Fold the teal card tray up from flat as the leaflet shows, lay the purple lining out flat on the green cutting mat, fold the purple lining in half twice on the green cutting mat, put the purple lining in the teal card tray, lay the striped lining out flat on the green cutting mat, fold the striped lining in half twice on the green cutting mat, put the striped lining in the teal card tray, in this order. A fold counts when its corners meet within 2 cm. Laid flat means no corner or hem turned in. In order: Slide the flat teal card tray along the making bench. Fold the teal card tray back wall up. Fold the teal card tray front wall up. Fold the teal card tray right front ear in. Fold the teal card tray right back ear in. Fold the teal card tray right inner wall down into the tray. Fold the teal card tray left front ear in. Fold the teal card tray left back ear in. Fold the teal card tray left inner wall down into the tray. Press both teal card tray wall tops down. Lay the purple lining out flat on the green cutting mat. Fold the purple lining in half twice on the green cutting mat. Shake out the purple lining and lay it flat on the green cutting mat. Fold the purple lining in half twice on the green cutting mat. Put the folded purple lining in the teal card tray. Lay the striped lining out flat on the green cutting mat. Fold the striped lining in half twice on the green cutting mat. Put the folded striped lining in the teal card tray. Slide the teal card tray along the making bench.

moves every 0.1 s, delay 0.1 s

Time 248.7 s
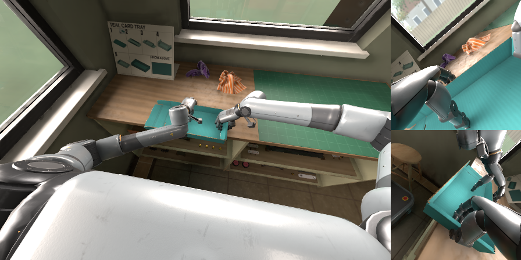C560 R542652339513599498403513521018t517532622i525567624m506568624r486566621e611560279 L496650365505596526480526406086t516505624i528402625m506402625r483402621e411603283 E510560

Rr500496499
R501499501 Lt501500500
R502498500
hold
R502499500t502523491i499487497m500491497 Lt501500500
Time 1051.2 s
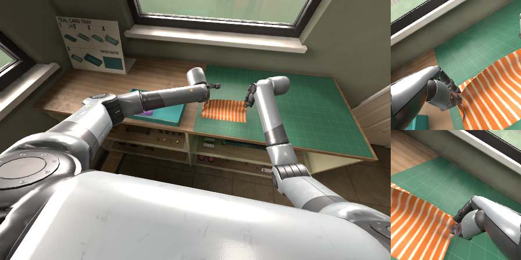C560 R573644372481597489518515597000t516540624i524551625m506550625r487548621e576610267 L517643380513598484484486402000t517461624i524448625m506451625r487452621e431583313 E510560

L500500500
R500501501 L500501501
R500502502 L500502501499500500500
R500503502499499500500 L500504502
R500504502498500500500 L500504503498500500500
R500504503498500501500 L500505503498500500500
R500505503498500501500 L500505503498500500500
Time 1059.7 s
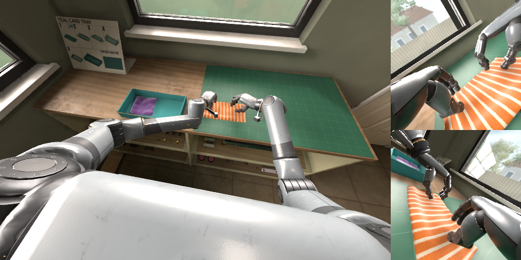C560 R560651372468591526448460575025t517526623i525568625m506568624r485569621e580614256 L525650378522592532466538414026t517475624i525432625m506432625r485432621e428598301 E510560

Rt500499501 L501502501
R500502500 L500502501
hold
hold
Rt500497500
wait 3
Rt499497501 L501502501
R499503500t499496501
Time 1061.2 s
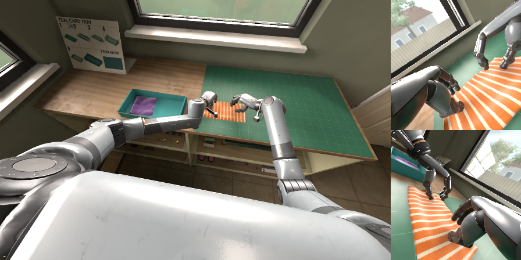C560 R560651372468591527448460575025t516527623i525568625m506568624r485569621e580615256 L526650379523592531465538414025t517474623i525432625m506432625r485432621e429598301 E510560

R499504496t500495501 L501501503500502500500
R498504497501501500500 L500501503500502500500
R499504496500501500500t501494501 L500502503500502500500t499502501
R499504495500502500500 L501502503500502500500
R499504495 L501501503500503500500
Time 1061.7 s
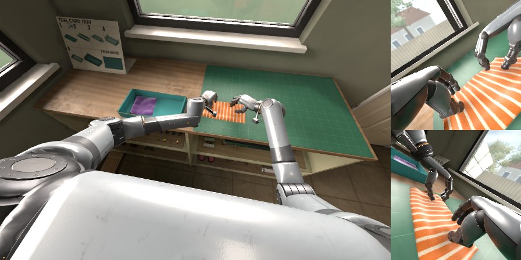C560 R559651371468590528450459576024t516527624i525568625m506568624r485569621e579616253 L526650380524592530462538416026t517474623i525432625m506432625r485432621e429597302 E510560

R498504495500501501500t500493501 L500502503500503500500
R498505496500502501500 L500502504500502500500
R499505495500502500500 L501502503500502500500
R498504495500502500500 L501502503500503500500
R498504495t500492501 L501502503500503500500
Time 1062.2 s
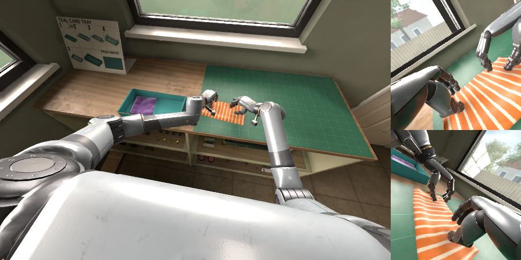C560 R559651368469590530453458578024t517527623i525568625m506568624r485569621e578618250 L527650381525592529458537417026t517475624i525432625m506432625r485432621e429596303 E510560

R498505494500502500500 L501501504500503500500t500502500
R498505494500502500500 L501501503500503500500
R498505494500502501500t500492501 L501502503500503500500
R498505494500502501500 L501502503500503500500
R498505494500502500500t500491501 L502501503500503501500t500501500
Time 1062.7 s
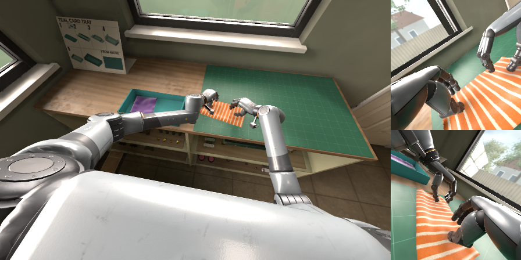C560 R558651366470590532456457579025t517527623i525568625m506568624r485569621e576619246 L527650382527592527453537420027t517475624i525432625m506432625r485432621e429594305 E510560

R497505494500502500500 L502501503500503501500
R497505494499502500500 L503501503500503500500
R497505493500502501500t501491501 L502501502500504500500
R498505493500502501500t501491501 L502501502500504500500
R497505493500503500500 L503501502500503500500
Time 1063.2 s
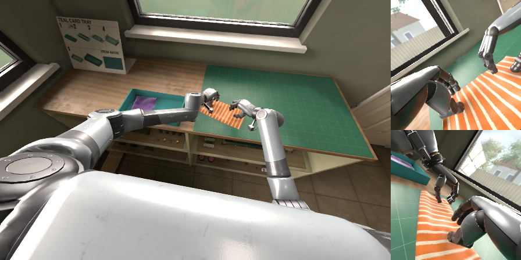C560 R556651363471589534459456580025t517526623i525568625m506568624r485569621e574621241 L528650383528593525448537423027t517475623i525432625m506432625r485432621e429592306 E510560

R497505494500503500500 L504501502500503500500t500500501
R497505493500502501500t500491501 L503501502500504500500
R496505493500502501500 L502501502500504500500
R496506493500502500500 L503502502500503500500
R496505494500502500500 L503501502500503499500t500500499
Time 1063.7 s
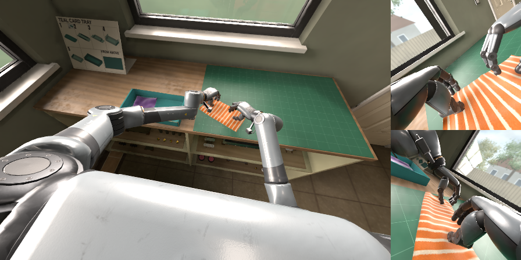C560 R555651360472589536463455581026t517525623i525568625m506568624r485569621e571622237 L530650384529593523443536426026t517475624i525432625m506432625r485432621e430590308 E510560

R496505494500502500500 L503501501500504499500
R496505493500503500500t499491502 L503501502500504500500
R496505493 L504501502500503500500
R496506493500502501500 L504500501500503500500
R496506493500503501500 L504501500500504500500
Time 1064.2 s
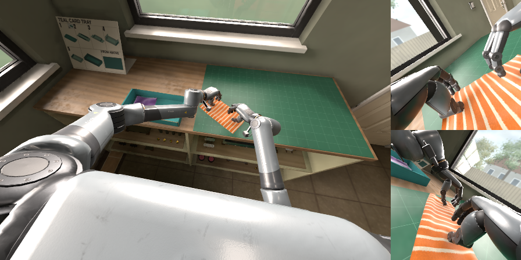C560 R553651357474589538466455583026t517526624i525568625m506568624r485569621e567623233 L531650384531593521438537430026t517474623i525432625m506432625r485432621e432589310 E510560

R495506493 L503501501500504500500
R495505493500502500500 L503501501500503500500
R495505494500502500500 L504502501499503500500t500501501
R495506494500503500500 L504501500499504500500
R495506494500503501500t501490501 L504501500500504500500
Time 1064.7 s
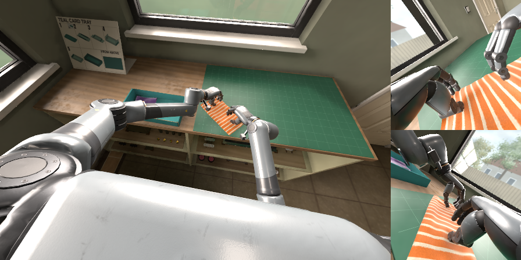C560 R551650354475588540470454583025t516526624i525568625m506568624r485569621e563624228 L533650384532593519434536434025t517474623i525432625m506432625r485432621e433586312 E510560

R495505493500502501500 L504502500500503500500
R495505494500502500500 L504502500500503500500
R495506495500502500500 L504501500500504501500t500502500
R495506494500502500500 L504501500500504500500
R495505494500503501500t501490500 L504502500500503500500
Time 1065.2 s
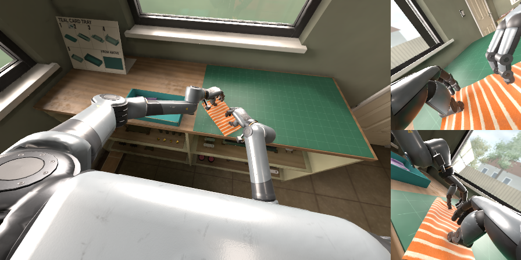C560 R548650351476587542474452584026t517525624i525568625m506568624r485569621e557624224 L535650384533593516429536440026t517474624i525432625m506432625r485432621e436583314 E510560

R495505494 L504502499500503500500t500502500
R495505495500502500500 L504501499500504500500
R495505495500503500500 L504501499500504500500
R495505495t500492501 L505501499500503500500
R495505495500502500500 L504501498499503500500
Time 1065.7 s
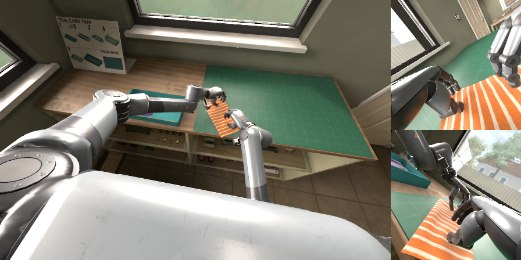C560 R546650349478587544478452585027t517524623i525568625m506568624r485569621e553623221 L537650383534593514425536444027t516475623i525432625m506432625r485432621e437581315 E510560

R495505495500502500500 L504501499499503500500
R495505495500502500500t500493502 L504501499500503500500t501501501
R495505495500502500500 L504501498500503500500
R495505496500502500500 L504501498500504500500
R495505496500502500500 L504502498500504500500
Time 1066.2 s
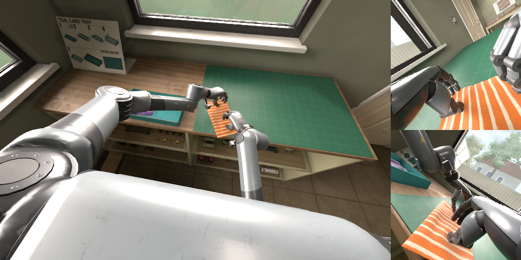C560 R543650346480587545481451585026t517525623i525568625m506568624r485569621e548623218 L539650382534593512422535448026t517475624i525432625m506432625r485432621e439579317 E510560

R495505496500502501500 L504502499500503500500
R495505496500502501500t500492501 L504501499500503500500
R495504496500502500500 L504501498500503500500
R495504497500502500500 L504501498500503500500t500501500
R495505497500502500500 L503502498500502500500
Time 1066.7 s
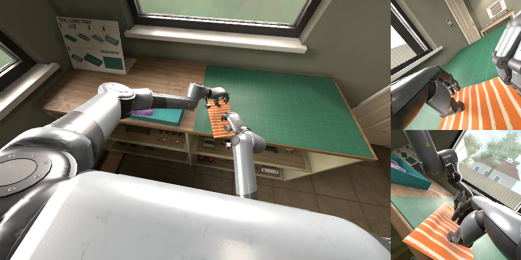C560 R541650344481586547485450585026t517526624i525568625m506568624r485569621e542621215 L541650381535593509419535454026t517475624i525432625m506432625r485432621e442577318 E510560

R495504496500502500500 L503501498500502500500
R495504497500502500500 L503501498500503500500
R496505497500502500500 L504501498499503500500t501501500
R500500501500500500500 L500501500500500500500
hold
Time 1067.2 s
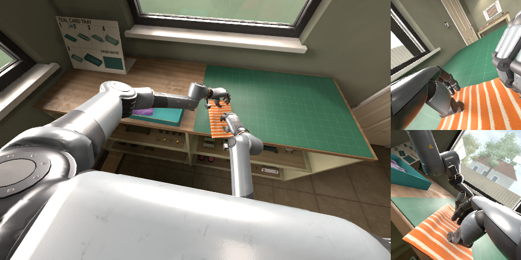C560 R540650343483586548487450585026t517525624i525568625m506568624r485569621e540621214 L542650380535593509417535456026t517475624i525432625m506432625r485432621e443577318 E510560

R500501500t499494501 Lt500501500
L500500501
Rt499496500
Rt499497500
Re504501499 Lt500501500
Rt499498500e521504497
Re538505496
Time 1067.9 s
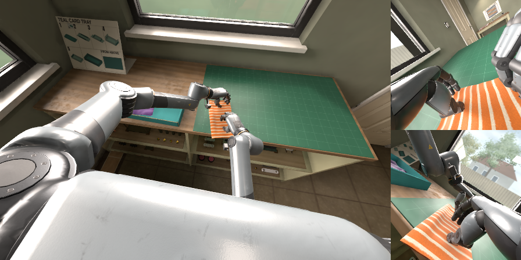C560 R540650343483586548487450585029t517523624i525568625m506568624r485569621e544621213 L542650380535593508417535456026t517475624i525432625m506432625r485432621e443576318 E510560

Rt499499500e545504497 Lt499501500
Rt499499500e545502500
Rt499500500e543499502
Re542497504 Lt499500500
Re540495506
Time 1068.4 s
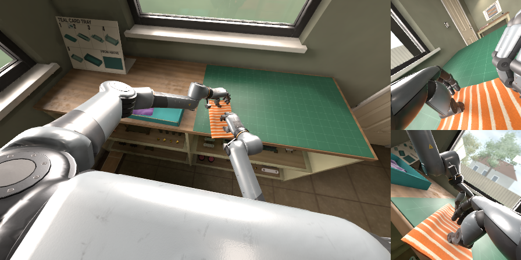C560 R540650343483586548487450586028t516524624i525568625m506568624r485569621e566622213 L542650380535593509417535456027t517475624i525432625m506432625r485432621e443577318 E510560

Rt500500501e538494508
Rt500501500e536492509
Re535490511 Lt500499500
Re533489512
Rt500499500e532488514
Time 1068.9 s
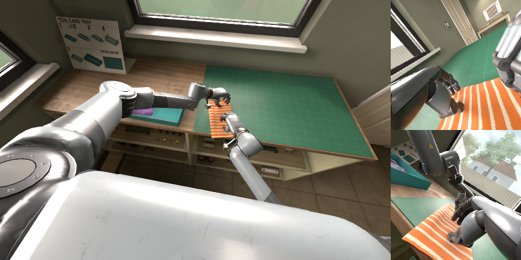C560 R540650343483586548487450586026t516526624i525568625m506568624r485569621e582619217 L542650380535593509417535456027t516475624i525432625m506432625r485432621e443576318 E510560

Re532486516 Lt501500500
Re531483518
Re523486515
Rt501499500
hold
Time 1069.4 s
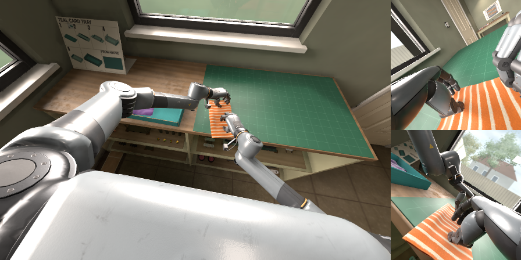C560 R540650343483586548487450585026t516525624i525568625m506568624r485569621e598611225 L542650380535593509417535456026t517474624i525432625m506432625r485432621e442577318 E510560

hold
hold
hold
R500501501 L501501500
L501502500
Rt500499500
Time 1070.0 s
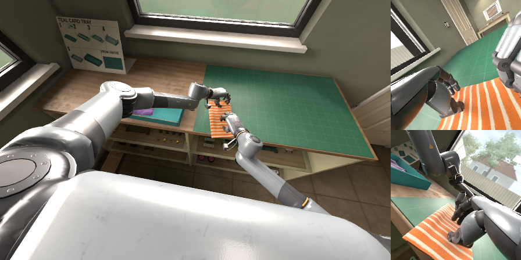C560 R540650344483586548487450585026t517526623i525568625m506568624r485569621e598611226 L542650380535593509417535456026t517474623i525432625m506432625r485432621e443577318 E510560

L500503500t499501500
hold
R500502501t499499500
L500502500
L501502500
R500501500 Lt499502501
L502502499500501500500
R499502500t500498501 L503502499t500503501
L503502499
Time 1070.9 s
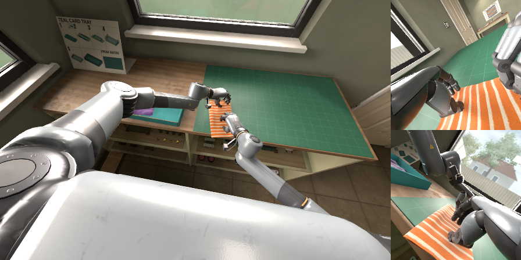C560 R539651344483586548487450585025t517527623i525568625m506568624r485569621e598611226 L543650380535593508417535457025t516474624i525432625m506432625r485432621e443577318 E510560

L503502498500501500500
R499502499 L503502498
Rt500496501 L503502498
L504502497500501500500
R499502499t500495501 L504502497499502500500
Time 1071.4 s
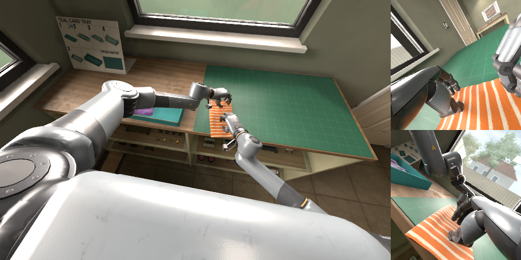C560 R539651343483586548487450585023t517528623i525568625m506568624r485569621e598611225 L544650379535593508416535457026t516475624i525432625m506432625r485432621e444576318 E510560

L504502498t501502500
R499502499t500494501 L503502498500501499500
R499502499 L503501498
Rt500493501 L503501498500501500500
R499503499500500501500 L504502498
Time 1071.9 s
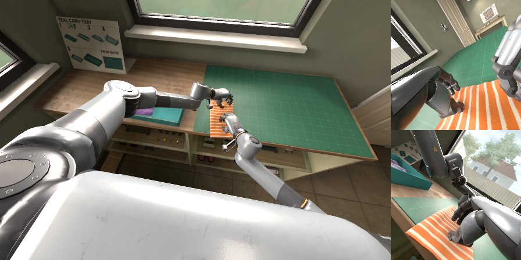C560 R539651343483586548487450585023t517528623i525568625m506568624r485569621e598611225 L546650378536593507416535459027t517475624i525432625m506432625r485432621e445576318 E510560

R499503499t501492501 L504501498500501500500
R499502498 L504501498500502500500
Rt501491501 L503501499t501501500
R499503499t500492501 L503501499
R499504499 L503501498500501499500
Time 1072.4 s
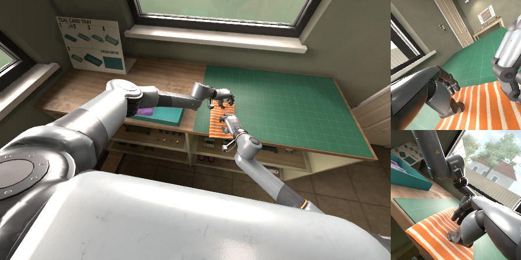C560 R538651342482586548487449585025t518526623i525568625m506568624r485569621e597611224 L547650377535593506415535461027t517475624i525432625m506432625r485432621e447576319 E510560

Rt499492501 L503501498t500500501
R499503498 L502501499500501500500
L502501500
L502501500t500501500
L502502500
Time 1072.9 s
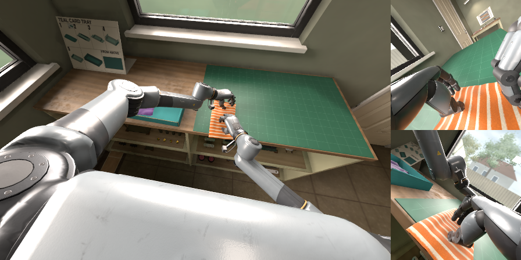C560 R538651342482586548487449585025t517526623i525568625m506568624r485569621e597612224 L549650377536593506414535463026t517475624i525432625m506432625r485432621e448576319 E510560

Rt499491501
Lt499500500
hold
hold
Lt500501500
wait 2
R500503499
L501502500t500502500
hold
R499504499 L501502499
R499503498 Lt500502500
L501501499
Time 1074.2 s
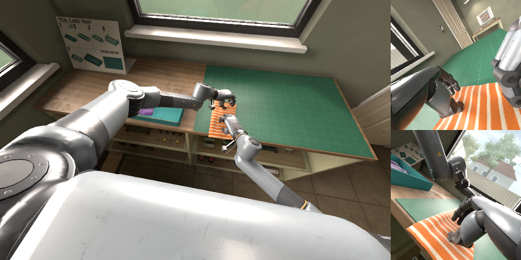C560 R538650341482586548487449585026t517526623i525568625m506568624r485569621e597612223 L549650376536593506414535463026t517474623i525432625m506432625r485432621e448576319 E510560

R499504498 L501501498
R499503498 L501502498
R499503497
L500502498
R499503498
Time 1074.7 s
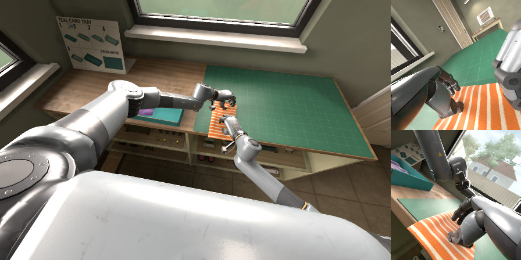C560 R537651340482586548487449585025t517526623i525568625m506568624r485569621e597612222 L549650376536593506414535462026t517474623i525432625m506432625r485432621e448576319 E510560

L501502498
R499504498 Lt500503501
hold
Rt500491501
Lt501503501
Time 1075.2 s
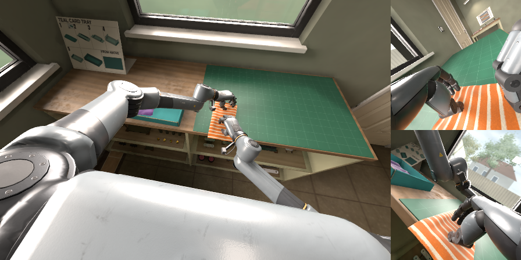C560 R537651339482586548487449585025t517526623i525568625m506568624r485569621e597612222 L550650375536593506414535463025t517474623i525432625m506432625r485432621e448576319 E510560

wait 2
R500501500 L500500500t501504501
R500499501 L500498501
R500497501 L500495502
R500494500t500494501 L500493502
R500490500t500497501 L500490500t499498500
R500487501t500502500 L500488499
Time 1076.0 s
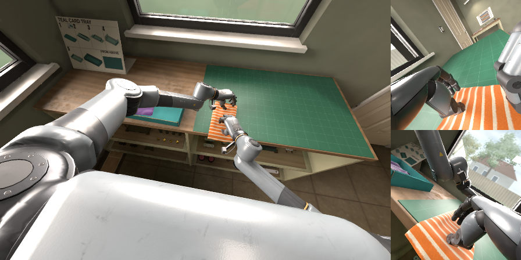C560 R537648339482586548487450585033t517518624i525568625m506568624r485569621e598611222 L550648375536593506414535462029t517477624i525432625m506432625r485432621e447574319 E510560

R500488500t500506499 L500488500t499497499
R500491499t500506499 L500490500
R500495500t500505499
R499498500500499500500 L500498499
hold
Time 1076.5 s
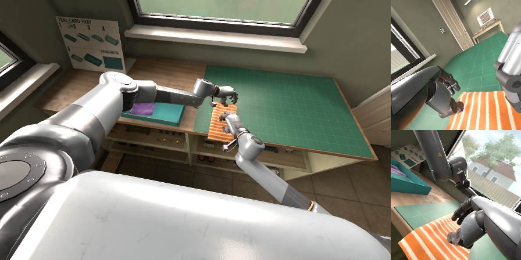C560 R537644339482586548487450585027t517524624i525568625m506568624r485569621e600609223 L550643375536593506414535462026t517474623i525432625m506432625r485432621e445571320 E510560

hold
R500500500
Re488508492
Re475516484
Re468517481
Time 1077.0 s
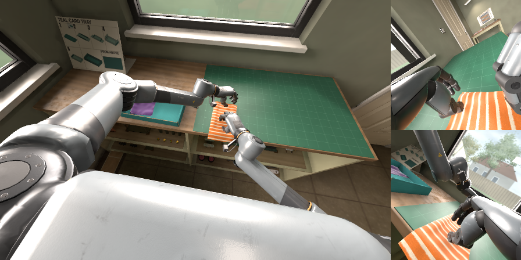C560 R537644339481586548486450585026t517525623i525568625m506568624r485569621e599610222 L550643375536593506414535462026t516474623i525432625m506432625r485432621e445571320 E510560

Re466516483
Re465514484
Re464513486
Re463510488
R500500500e462508490
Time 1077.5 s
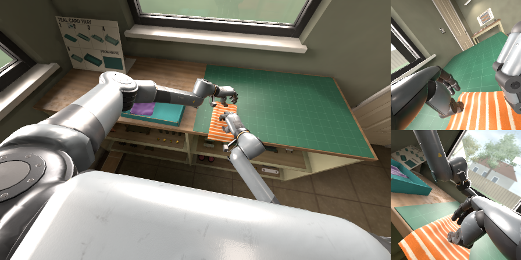C560 R537644339481586548486450585026t517525623i525568625m506568624r485569621e581618213 L550643375536593506414535462026t516474623i525432625m506432625r485432621e445571320 E510560

Rt500497500i500503500m500503500r500503500e463506491 Lt500502500i500498500m500498500r500498500
R502499499500501500500t500493500i501507500m500507500r499506500 L498499499499499500500t500507500i501493500m500493500r499493500
R504499498500502500500 L495498498499498499500
R505499497500503501500 L493497497499496499500
R506498496500503502500t500499500i500501500 L493497495499494499500r500499500
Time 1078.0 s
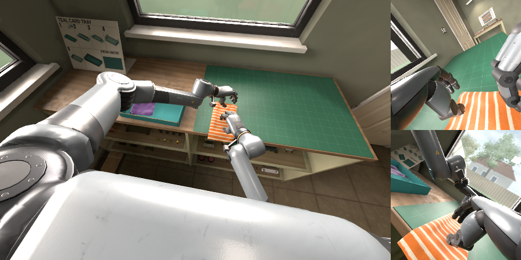C560 R538644339482586548488450585038t517519623i526574625m506575624r485574621e567621209 L548643374536593506415536460038t516480623i526426625m506426625r485425621e443571320 E510560

R507497496501504502500 L491496494499493499500
R508497496501504502500 L491495494499492499500
R508497496500505502500e497499493 L490495494499491498500
R508497495500505502500 L489496494499491498500
R508498495500505502500 L489496494499492499500
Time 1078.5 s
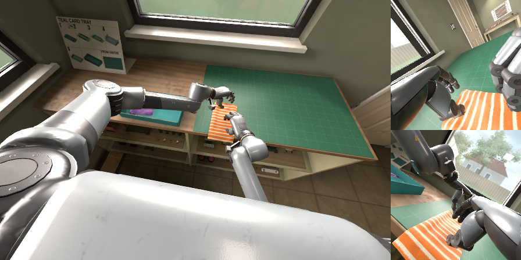C560 R542642337482585550497449586039t517519623i526575625m506575624r485575621e565620206 L543640371538592509423537447039t516481623i526425625m506425625r485425621e434574317 E510560

R508497496501504503500 L489494494499492498500
R509497495501504503500 L489495493499491498500
R508497495500505502500 L489495493499491499500
R507498494501504502500 L489495493499491499500
R505499494502503502500 L489495493499492498500
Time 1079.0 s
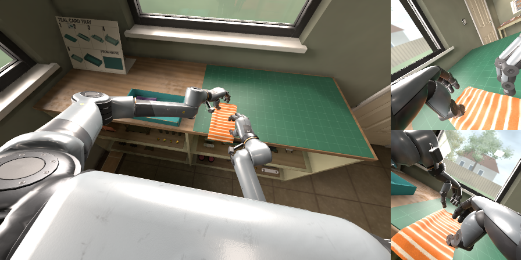C560 R547641334482583552507448585039t517519623i526575625m506575624r485575621e560619201 L537637368538591514434537435039t516481623i526425625m506425625r485425621e424580312 E510560

R504500494503502501500 L489496492499492498500
R503500493505501501500 L490496491499491498500
R503501492505500501500 L491497489500491498500
R503501492505500500500 L491498487502492497500
R502501493505500500500 L491499486503493497500
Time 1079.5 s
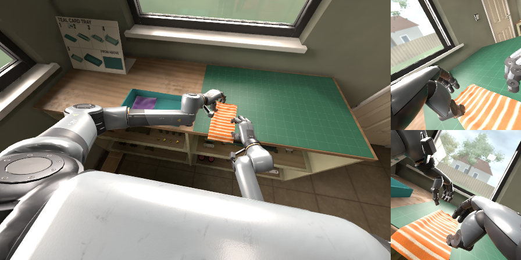C560 R549641330482578560510441580039t517519623i526575625m506575624r485575621e557617195 L531635362539590521449540424039t516481623i526425625m506425625r485425621e416588303 E510560

R501501493506501501500 L492500485504493497500
R501502493505501501500 L492501485504492497500
R502502493505500501500 L492501484503492497500e494516480
R502502492505500501500 L493501484503493496500
R502502492505500501500 L493501484503493496500
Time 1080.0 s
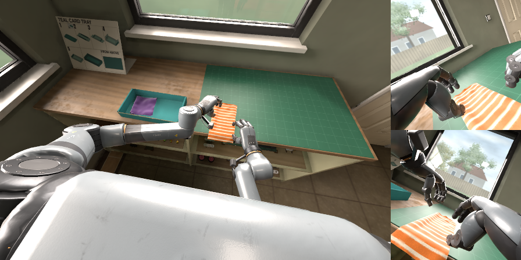C560 R550641327481572567511434575039t517519623i526575625m506575624r485575621e555615191 L527635355541586531461547421040t516481623i526425625m506425625r485425621e413596294 E510560

R501502493505500501500 L493501484503492497500
R500503494505500500500 L493500484503492497500e498513482
R500504494505500500500 L494502484503492497500
R500504494505500500500 L494503484504493497500
R499504495506500500500 L495503483505494497500
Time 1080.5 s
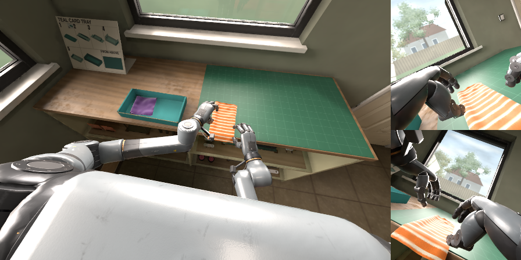C560 R550642324481565573512428568039t517519623i526575625m506575624r485575621e553612187 L523635347541581542476554419040t516481623i526425625m506425625r485425621e412604283 E510560

R498504495506500500500 L496504483506496497500
R498505494505499500500 L497506483507498497500e498506485
R499505494505499499500 L498508483508499497500
R499505495505499499500 L498508483508499497500
R498505495505500500500 L499508483508499497500
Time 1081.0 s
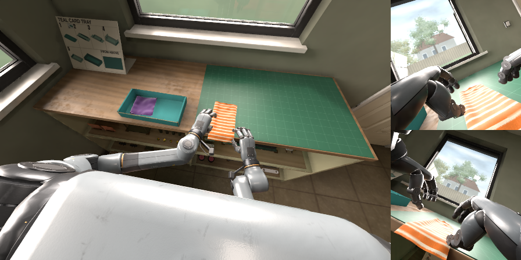C560 R549645321481557580510420559039t517519623i526575625m506575624r485575621e552611185 L521638337543571556484566427040t516481623i526425625m506425625r485425621e411609272 E510560

R498506494505500500500 L499508482508499497500
R498505494505499500500 L499509482509499497500
R499505495505499499500 L500509483509499498500
R499507495505499499500 L500510484508500498500
R498508496505500500500 L500512486508500497500
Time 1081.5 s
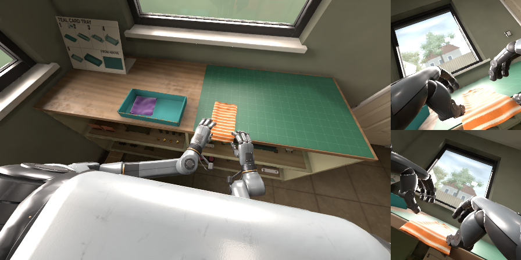C560 R548647318480550584509415552039t517519623i526575625m506575624r485575621e551611185 L521642329544561566489577437040t516481623i526425625m506425625r485425621e411611268 E510560

R498509496505500500500 L500513488508500497500
R498510497505499499500 L500514489509500498500
R498511497505499499500 L500515490509500499500
R499512497505500499500 L502516491508500499500
R499512497505500499500 L501516493508500499500
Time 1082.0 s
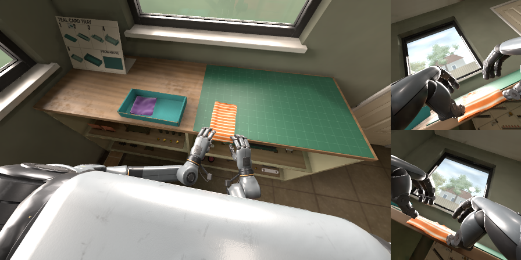C560 R547652316480542589508411544039t517519623i526575625m506575624r485575621e552612187 L521649322547547575492587451040t516481623i526425625m506425625r485425621e415613267 E510560

R499511497505500499500e506504506 L501515494508500499500
R499510497504500500500 L501514495507500499500
R499509498503500500500e507503505 L501511496505500499500
R499507499 L501508496503500499500
L500505497
